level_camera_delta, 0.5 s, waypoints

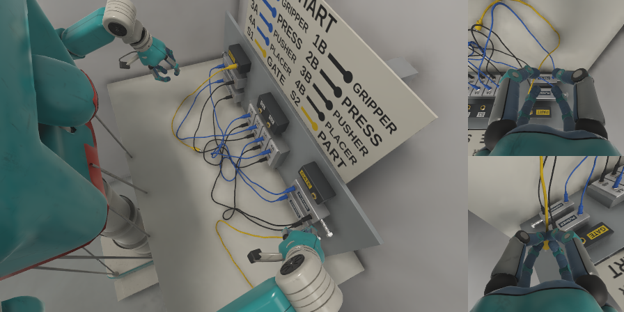R 195 551 86, 28 86 43, 61 -50 61, 7, tips 0 -6 121, 7 0 121, 0 14 123, -14 0 123. L -158 564 598, 39 90 17, -87 31 39, 30, tips 0 22 123, 22 0 123, 0 -22 123, -22 0 123. Base. Camera 764, 8 88 47, 100 -9 0

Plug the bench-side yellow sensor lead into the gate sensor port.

R489486567499460511493t500513491i479500485m500475484r525500484 L501500500500500500499t500501500i500500500m500500500r500500500
